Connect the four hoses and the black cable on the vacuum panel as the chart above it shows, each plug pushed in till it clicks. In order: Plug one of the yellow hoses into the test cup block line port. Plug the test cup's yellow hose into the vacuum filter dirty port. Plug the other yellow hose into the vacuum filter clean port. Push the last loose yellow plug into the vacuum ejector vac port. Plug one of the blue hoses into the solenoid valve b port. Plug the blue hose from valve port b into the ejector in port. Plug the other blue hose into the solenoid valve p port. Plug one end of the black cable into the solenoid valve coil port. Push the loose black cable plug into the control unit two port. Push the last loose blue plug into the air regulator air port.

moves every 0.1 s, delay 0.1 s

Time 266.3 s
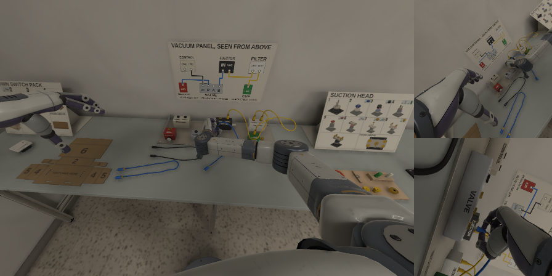C546 R517632400575532558439498580001t519535606i519556608m507545562r490544556l478542550e569593322 L425559315515594531459534415096t515512623i521394624m504394625r487393622l472396602e365573230 E487546

R500504500
R500506500
R500508499502500502500
R499506500505500504500
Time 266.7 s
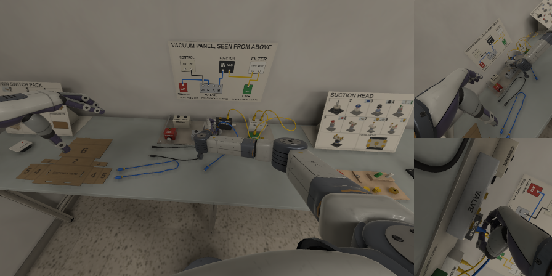C546 R517634400577532556440505580001t519535606i519556608m507545562r490544556l478542550e568593322 L425559315515594531459534415096t515512623i521394624m504394625r487393622l472396602e365573230 E487546

R500507500506500504500t501509496i502490494
R500508500505500504500t502511495i502489493
Rt502512494i501487491
Rt503514493i498485489
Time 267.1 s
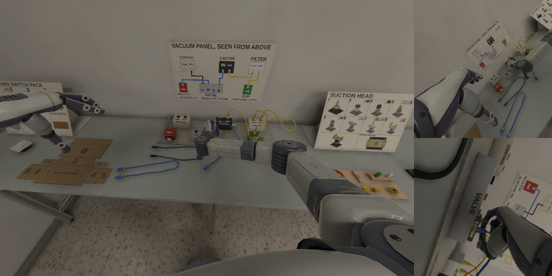C546 R517634401575532558440494580000t517535606i525556609m507545562r490544556l478542550e568595322 L425559315515594531459535415096t515512623i521394624m504394625r487393622l472396602e365573231 E487546

Rt505515492i498483488
Rt506517491i502482488
R500503499
Ri504483488
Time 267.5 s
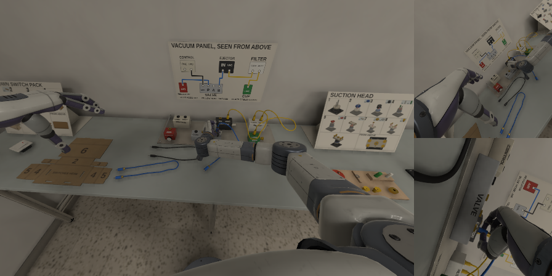C546 R517635400575532558440494580000t516536606i519556608m507545562r490544556l478542550e568595321 L425559315515594531459535415096t515512623i521394624m504394625r487393622l472396602e365573231 E487546

hold
hold
R500504500t506520488i505480485
R500507500503500499500t506522486i505478483
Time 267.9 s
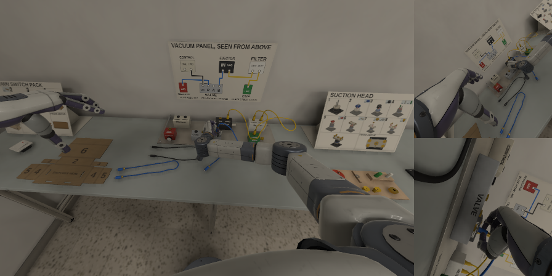C546 R517635400575532558440494580000t516536606i519556608m507545562r490544556l478542550e568595321 L425559315515594531459535415096t515512623i521394624m504394625r487393622l472396602e365573231 E487546

R499510499504500498500t506523486
R499512499
R500512500
hold
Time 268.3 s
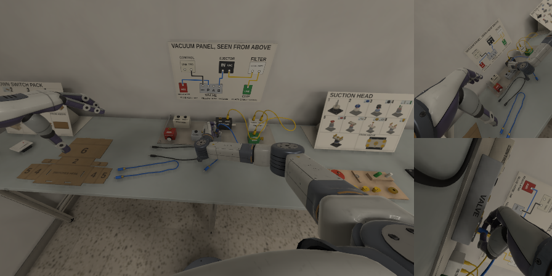C546 R517636401575529559440491580000t516536605i519556608m507545562r490544556l478542550e567596321 L425559315515594531459535416096t515512623i521394624m504394625r487393622l472396602e365573231 E487546

R500512500
hold
Rt506523485
R501509499
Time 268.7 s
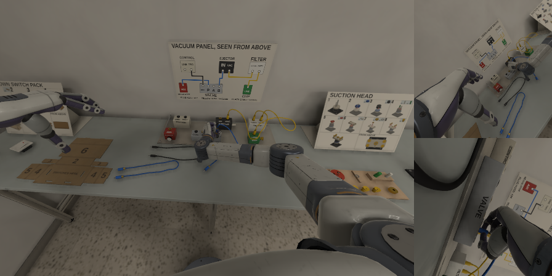C546 R517637401575529560440492580000t515536605i519557608m507545562r490544556l478542550e566597321 L425559315515594531459535416096t515512623i521394624m504394625r487393622l472396602e365573231 E487546

R501510499
hold
R501511500
hold
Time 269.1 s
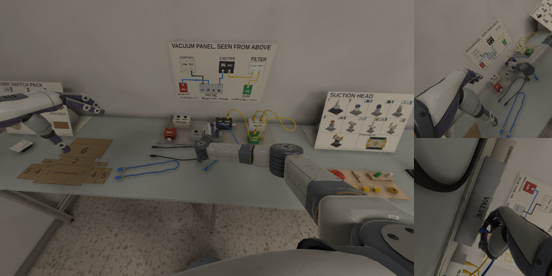C546 R517638401575529560440491580000t514536605i519557608m507545562r490544556l478542550e566597321 L425559315515594531459535416096t515512623i521394624m504394625r487393622l472396602e365573231 E487546

hold
hold
R501500501t505516491i504483489
R501498500t501505498i501494498
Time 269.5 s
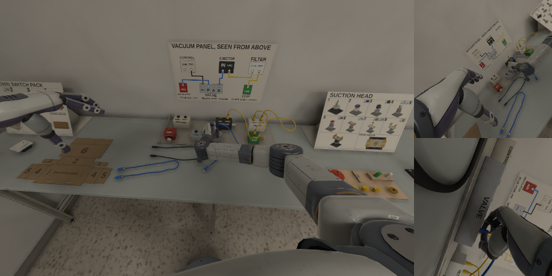C546 R517638401575529560440491580000t514536605i519557608m507545562r490544556l478542550e566597321 L425559315515594531459535416096t515512623i521394624m504394625r487393622l472396602e365573231 E487546

Rt500499500i500501500
R501499499501500500500t499497501i500503500
Rt500495501i500506499m500500501
R499500499t501490502i499509499m500499505r500499502l500499501
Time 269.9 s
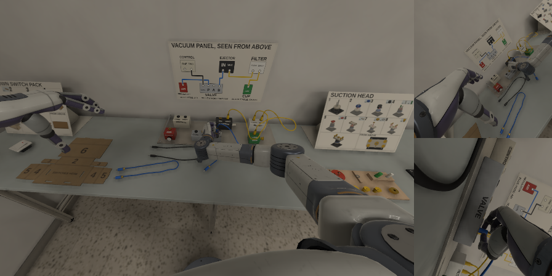C546 R517637400575529560440492580004t514534606i518560609m507545562r490544556l478542550e567596320 L425559315515594531459534415096t515512623i521394624m504394625r487393622l472396602e366573231 E487546

R494500496t503495500i499508499m500499506r500498504l500499504
R487498490i499503500m500500506r500499505l501498507
R479492483m500500506r500499503
R472487478499500501500m500500505r500497504l500500502
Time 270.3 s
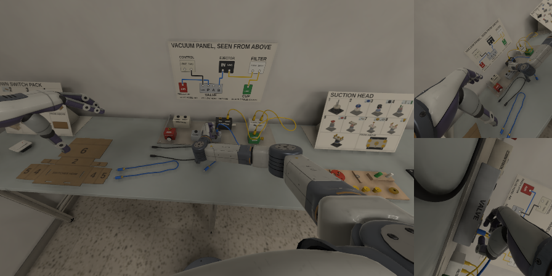C546 R512636396575529560440492579013t517527606i517567608m507544570r490542561l479540557e564597320 L425559315515594531459534415096t515512623i521394624m504394625r487393622l472396602e365573230 E487546

R475483478495499506500t501500500i500499500m500499504r500498504l500500502
R482481480489498513500r500499505l500499502e506494503
R490482480486498518500r500500502e516493502
R494485479484497519500r500501502e519495500
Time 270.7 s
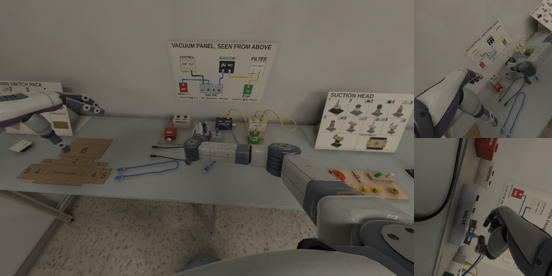C546 R504629387567548556439493579012t517528606i517566608m507543574r490540565l478539559e566596321 L425559315515594531459535415096t515512623i521394624m504394625r487393622l472396602e366573230 E487546

R497489478484497519500
R499491478484498519500
R501494476484498519500
R503496476483497518500
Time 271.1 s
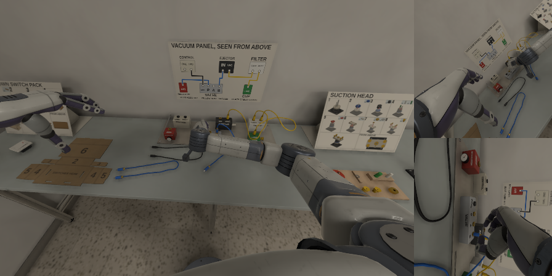C546 R502626376548576544438494578012t517528606i517566608m507543574r490541566l478539559e575596319 L425559315515594531459535415096t515512623i521394624m504394625r487393622l472396602e366573230 E487546

R505499477483497518500
R506501477483498519500
R507504477483498519500e529501487
R507506478483497518500
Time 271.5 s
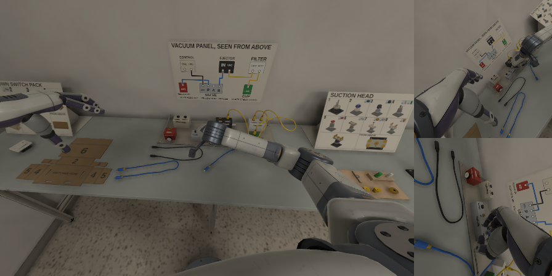C546 R503627367528592527436496577012t517528606i517566608m507543574r490541566l478539559e583597315 L425559315515594531459535415096t515512623i521394624m504394625r487393622l472396602e365573230 E487546

R508508480483497518500
R508511480482497518500
R508513481482497518500
R507516483482497518500
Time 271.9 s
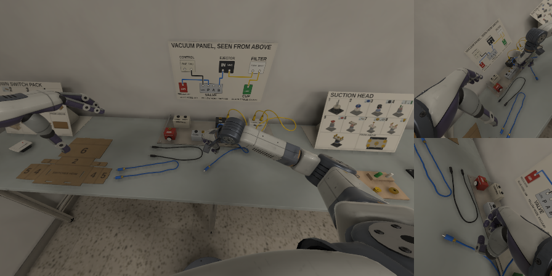C546 R506631356499600500433499574012t517528606i517566608m507543574r490541566l478539559e598598307 L425559315515594531459535415096t515512623i521394624m504394625r487393622l472396602e365573230 E487546

R507520487482498518500
R506522490483498517500
R503520493487498514500
R501517496492499509500
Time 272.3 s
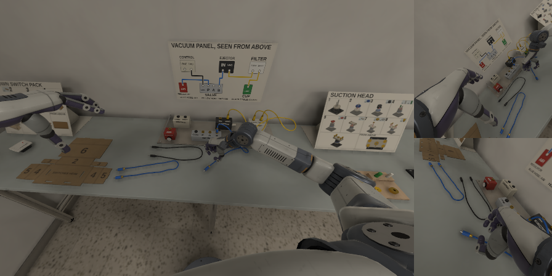C546 R507639351479595479431501572012t517528606i517566608m507543574r490541566l478539559e604599301 L425559315515594531459535415096t515512623i521394624m504394625r487393622l472396602e365573230 E487546

R500510499496500504500
hold
hold
hold
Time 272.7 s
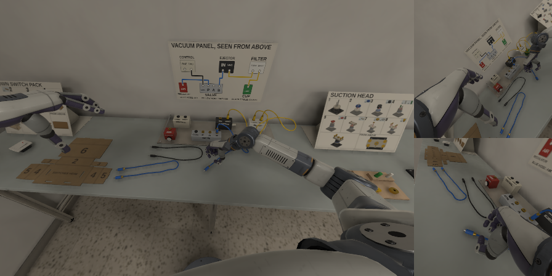C546 R507642351473593473430501572012t517528606i517566608m507543574r490541566l478539559e605601299 L425559315515594531459534415096t515512623i521394624m504394625r487393622l472396602e365573231 E487546

R495508496500499500500t500501500
R490515492500498500500
R488520491500497500500
R489520492501497500500
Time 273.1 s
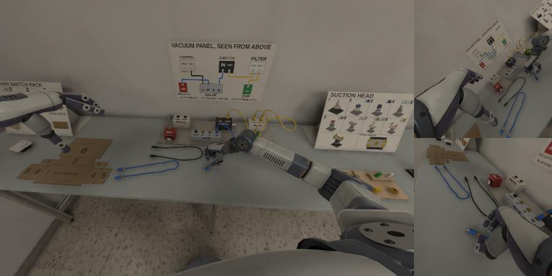C546 R505646348474593473429501570011t518528606i517566608m507543574r490541566l478539559e603602298 L425559315515594531459534415096t515512623i521394624m504394625r487393622l472396602e365573231 E487546

R491519493
R495516495
R497511498
R499508499
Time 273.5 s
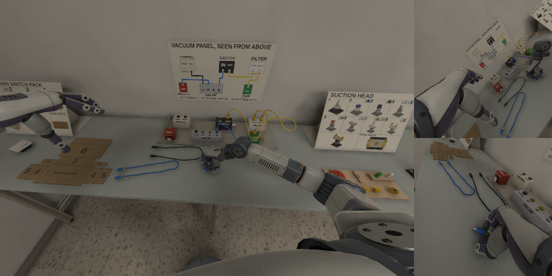C546 R501654346474593473428500569011t518528606i517566608m507543574r490541566l478539559e600606297 L425559315515594531459534415096t515512623i521394624m504394625r487393622l472396602e365573231 E487546

hold
R501503500
Rt500504500i501495500
hold
Ri501495500
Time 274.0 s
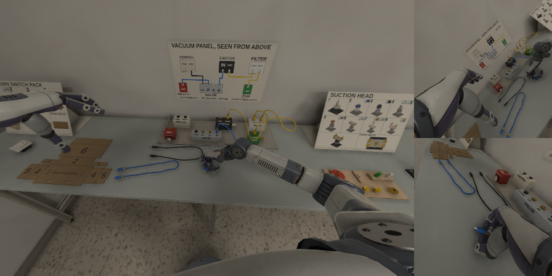C546 R501654346474593473428500569008t518530606i518564608m507543574r490541566l478539559e600607297 L425559315515594531459535415096t515512623i521394624m504394625r487393622l472396602e365573231 E487546

Ri500495500
Rt499502501
Rt499502501i500496501
Rt499500500i500500501
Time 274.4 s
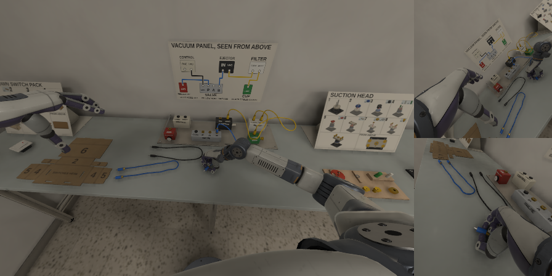C546 R501654346474593473428500569003t518533606i518559607m507543574r490541566l478539559e600607297 L425559315515594531459535415096t515512623i521394624m504394625r487393622l472396602e365573231 E487546

Rt500505497i501494497m500500499r500500498l501500499
Rt501512493i502488492m500500497r500500497l501500497
Rt502517491i503484490
Ri503486491m500500497r500500497l501500497
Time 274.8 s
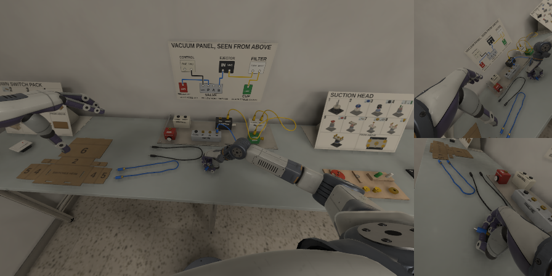C546 R501654346474593473428500569001t518534605i519557607m507543573r490541565l479539558e600607297 L425559315515594531459535415096t515512623i521394624m504394625r487393622l472396602e365573231 E487546

Rt502517491i503484491m500500497r500500497
Rm500500497l500501498
Rm500500497r500500497l500500498
hold
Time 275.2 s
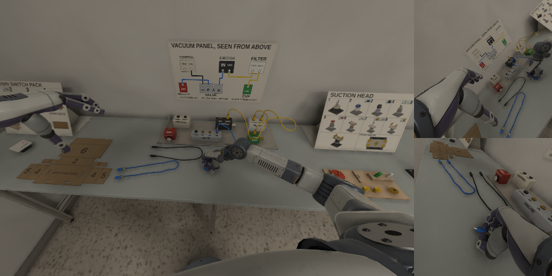C546 R501654346474593473428500569000t518535605i519556607m507543568r491540561l479540554e600607297 L425559315515594531459535415096t515512623i521394624m504394625r487393622l472396602e365573231 E487546

Rm500500497r500500497l500501498
R500501499
R500498499m500500497r499501498
R500493500
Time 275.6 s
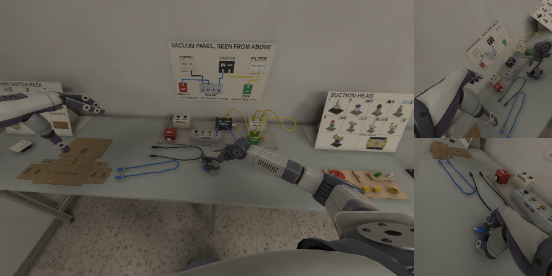C546 R501654346474593473428500569000t518535606i519556607m507543565r491540558l479541552e600607297 L425559315515594531459535415096t515512623i521394624m504394625r487393622l472396602e365573231 E487546

R501488501t502513493i502488493m500501498r500501498l500501499
R500484500t501508496i501492496r500501498
R500482500t501507497i501493497m500501499l500501499
R500482500m500501499r500501499
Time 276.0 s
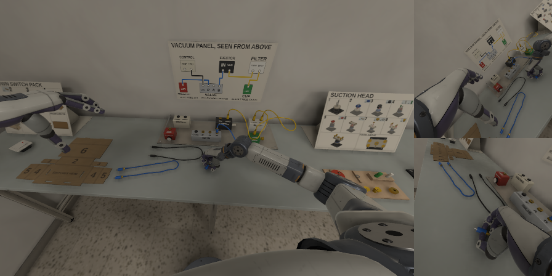C546 R501649346474593473428500569001t518535606i519556607m507544563r490542556l478542551e601605298 L425559315515594531459534415096t515512623i521394624m504394625r487393622l472396602e365573231 E487546

R500489500i501493496r500502499
R500496500
hold
hold
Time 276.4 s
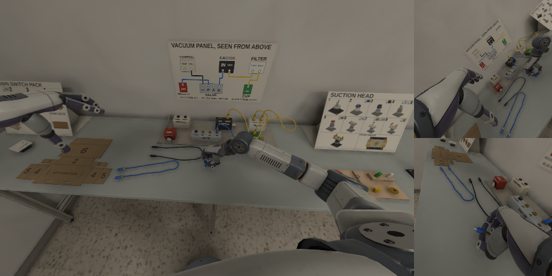C546 R502645346474593473428500569001t518534606i519556608m507545562r490543555l478542551e602604299 L425559315515594531459535415096t515512623i521394624m504394625r487393622l472396602e365573231 E487546

hold
hold
R501489505504501496500t502510495i502491495m500500501r499500500
R501477511510501491500t502511494i502490494
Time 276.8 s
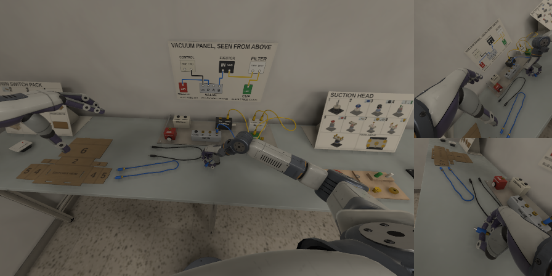C546 R502645346475593473428500569001t518534606i519556608m507545562r490544555l478542551e601603299 L425559315515594531459534415096t515512623i521394624m504394625r487393622l472396602e365573231 E487546

R502468520515502487500t502514493i503488493
R504467527517503484500
R505468534518504482500t502516492i503486492
R506473538519504481500t502518490i504484490
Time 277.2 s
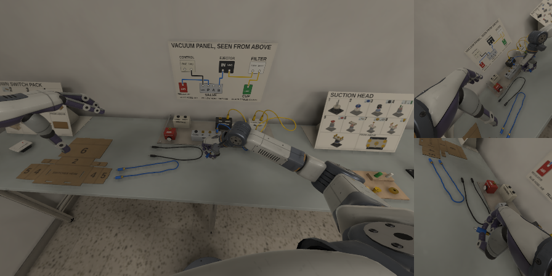C546 R504632356493600495430499571001t518535606i519556607m507545563r489543555l478542551e597598308 L425559315515594531459534415096t515512623i521394624m504394625r487393622l472396602e365573231 E487546

R507478541519504481500t502520488i504481488
R507481543518503481500t503522486i505479486
R507484544518503481500t503524484i505478483e480485520
R508488545518503481500
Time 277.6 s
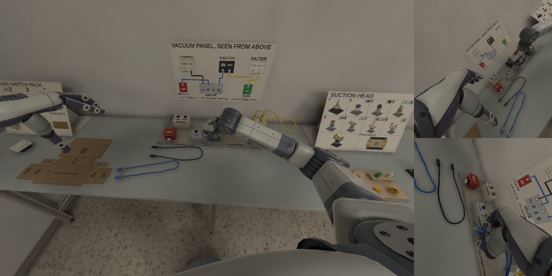C546 R507623375520596521433497575000t518535606i519556608m507545563r489543555l478542551e588592316 L425559315515594531459534415096t515512623i521394624m504394625r487393622l472396602e365573231 E487546

R509492546518503481500
R509495546518504481500
R509497546518504481500
R510500547518503480500
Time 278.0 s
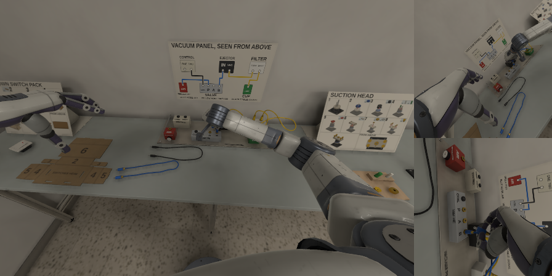C546 R512619395546578542437495577000t518535606i519556608m507545563r489543555l478542551e579589322 L425559315515594531459534415096t515512623i521394624m504394625r487393622l472396602e365573231 E487546

R511504547518503480500
R512509546517503480500e474497507
R513515545517503480500e471500505
R515521541516502481500e468504504
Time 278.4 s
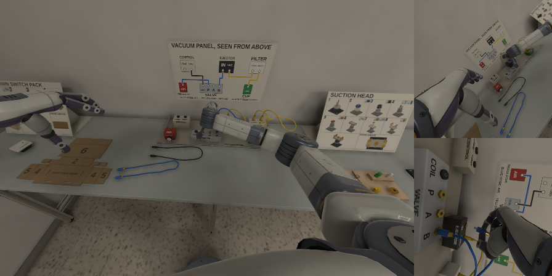C546 R516619412564554554439494579000t518535606i519556608m507545563r489543555l478542551e571588324 L425559315515594531459534415096t515512623i521394624m504394625r487393622l472396602e365573231 E487546

R513522529510501487500
R510518518
R505512507
Rt503522485i505479484
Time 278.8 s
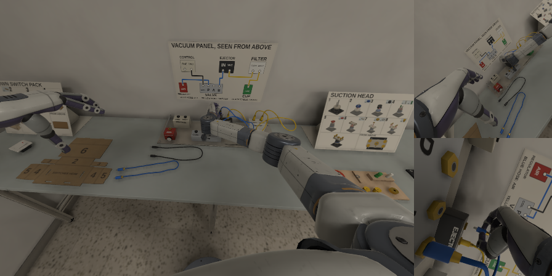C546 R522626426574532559440493580000t518536606i519556608m507545563r489543555l478542551e560590324 L425559315515594531459534415096t515512623i521394624m504394625r487393622l472396602e366573230 E487546

Rt502518489i504482488m500500499l500500499
Rt502514492i503486491m500501498r500501499l500501499
R501501500500500500500t501511494i502489493
hold
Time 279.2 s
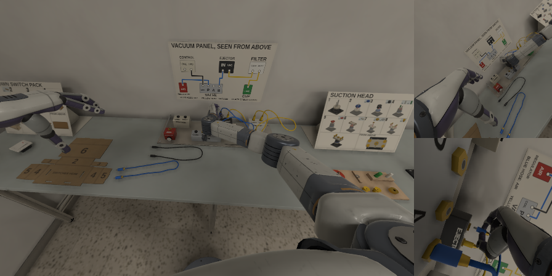C546 R522627426574532559440493579001t519535606i519556608m507546562r490544555l478543550e560590324 L425559315515594531459535415096t515512623i521394624m504394625r487393622l472396602e365573230 E487546

Rm500499501r500499500l501499501
R500500500
hold
hold
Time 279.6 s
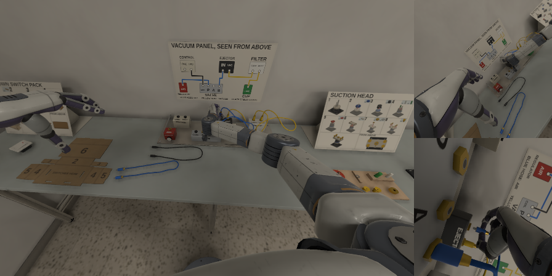C546 R522627426574532559440492579001t519535606i522556608m507545562r490543555l478542550e560590324 L425559315515594531459535415096t515512623i521394624m504394625r487393622l472396602e365573230 E487546

hold
hold
hold
hold
hold
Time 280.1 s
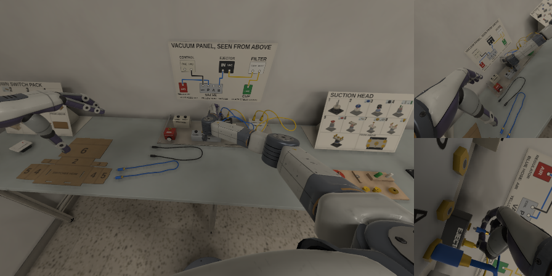C546 R522627426574532559440492579001t518535606i522556608m507545562r490543555l478542550e560590324 L425559315515594531459534415096t515512623i521394624m504394625r487393622l472396602e365573230 E487546

hold
R501501500503500502500
R501503499506500504500
R502505499505500503500t503512494i500488492
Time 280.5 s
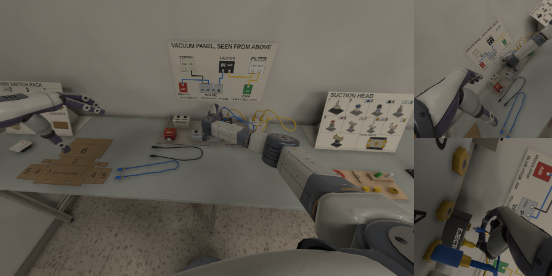C546 R522627426573532560440491579001t518535606i522556608m507545562r490543555l478542550e561590324 L425559315515594531459535415096t515512623i521394624m504394625r487393622l472396602e365573230 E487546

R501505500
R500505500499500499500
R499505500498500498500
R500506500497500498500t501513493r500500501
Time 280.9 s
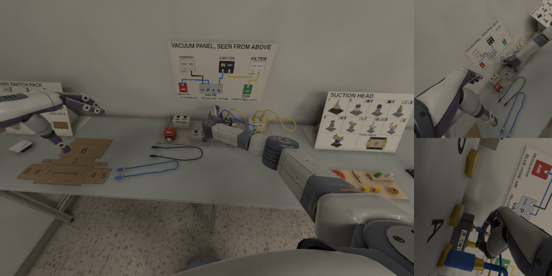C546 R523629426573531561440487579001t520535606i518556608m507545562r490543555l478542550e560592324 L425559315515594531459535415096t515512623i521394624m504394625r487393622l472396602e365573231 E487546

R500508500t501515492i503485490
Rt501517490i504483488
Rt502520488i505481486
Rt502522487i505479484
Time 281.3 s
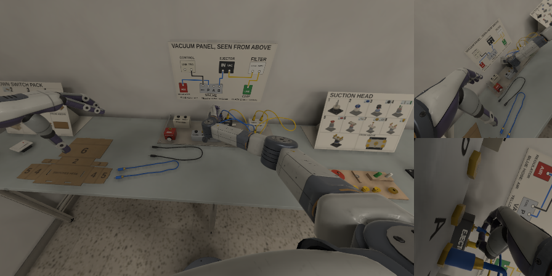C546 R523629427573531560440488579000t519535606i518557608m507545562r490543556l478542551e560592324 L425559315515594531459535416096t515512623i521394624m504394625r487393622l472396602e365573231 E487546

Rt503523485i506477482
Rt503523485
R500505500
R500502500
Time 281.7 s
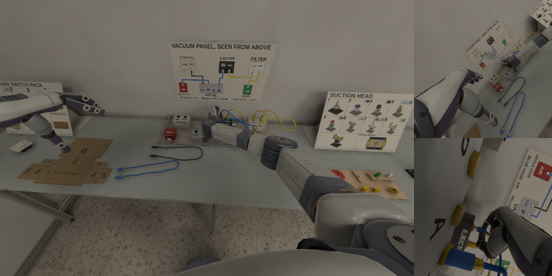C546 R523629427573531560440488579000t519536606i518557608m507545562r490543556l478542551e560592324 L425559315515594531459535415096t515512623i521394624m504394625r487393622l472396602e365573231 E487546

R500498500
R500494500499500499500
R500492500500500500500
R500493499501500502500t502520488i505480485r500501499
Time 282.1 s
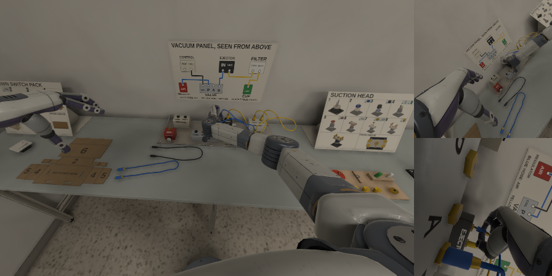C546 R523628426573532560440490579000t520536606i518556608m507545562r490543556l478542551e561591324 L425559315515594531459534415096t515512623i521394624m504394625r487393622l472396602e365573230 E487546

R500496499502500502500t501516491i504484488m500501499r500501498l500501499
Rt500511495i503488492
Rr500500499
Rt500511495m500500501
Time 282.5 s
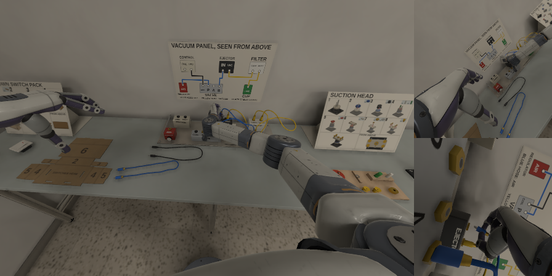C546 R523626426573532561440487579001t520535606i518556608m507546561r490544555l478543550e562591324 L425559315515594531459535415096t515512623i521394624m504394625r487393622l472396602e365573231 E487546

hold
hold
hold
Rm500499500r500500501l501499501
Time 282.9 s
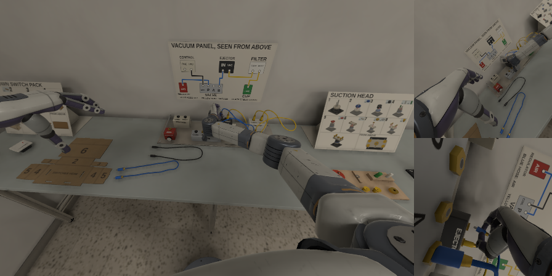C546 R523626426573532561440487579001t520535607i518556608m507546562r490544555l478543550e562591324 L425559315515594531459535415096t515512623i521394624m504394625r487393622l472396602e365573230 E487546

hold
hold
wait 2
R500501500495499500500
R500501500490499499500
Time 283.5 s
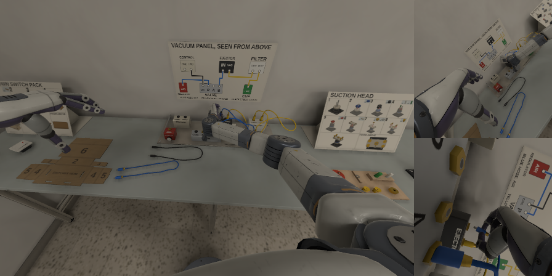C546 R523626426573532561440487579001t519535607i518556608m507545562r490544556l478542551e562591324 L425559315515594531459535415096t515512623i521394624m504394625r487393622l472396602e365573230 E487546

R500501500488500498500t500512493i503487491
R499502500489500498500t500511494i503488492
R499505500493500499500
R500507500
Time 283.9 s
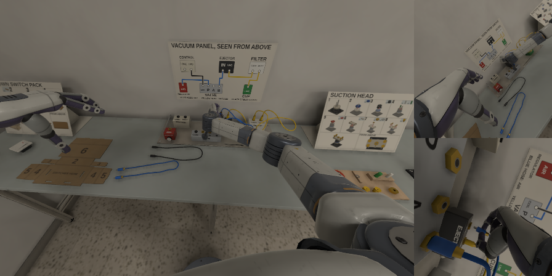C546 R522628426573539555439501579001t519535606i518556608m507545562r490544556l478542551e561589325 L425559315515594531459534415096t515512623i521394624m504394625r487393622l472396602e365573230 E487546

R501508500498500500500
R501506501497500500500
R500507501497500500500t501512494i503487491
R500508501497500500500t501515492i503485489
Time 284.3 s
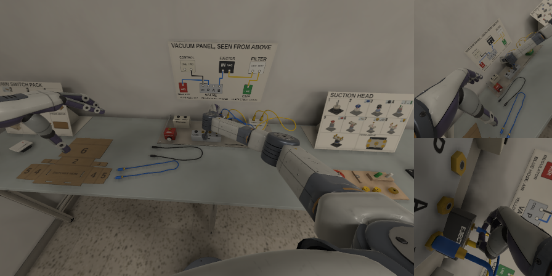C546 R522630426573541554439504579001t518535606i518556608m507545562r490544556l478542551e559589325 L425559315515594531459535415096t515512623i521394624m504394625r487393622l472396602e365573231 E487546

R500508501t502517490i504483487
Rt503519489i505481485
Rt504521487i505479483
Rt504524485i506478481
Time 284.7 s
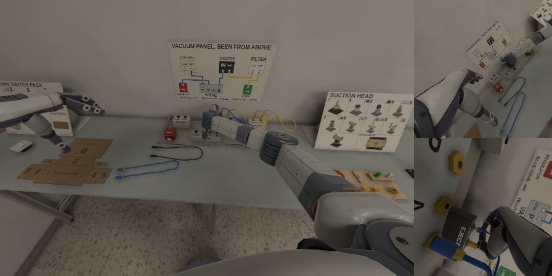C546 R522630427573542553439505579000t517535606i519556608m507545562r490544556l478542551e559589326 L425559315515594531459535415096t515512623i521394624m504394625r487393622l472396602e365573231 E487546

hold
R500505500
R501501499
R501498500
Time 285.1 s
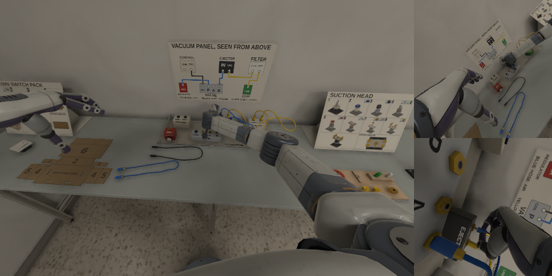C546 R522630427573542553439505579000t517535606i518556608m507545562r490544556l478542551e559589326 L425559315515594531459535415096t515512623i521394624m504394625r487393622l472396602e365573231 E487546

R501494500
R500492499501500500500t503520488i505480485
R500493498503500499500t502516491i504484488m500501499r500500499l500501499
R501497498504500499500t502511495i503488492
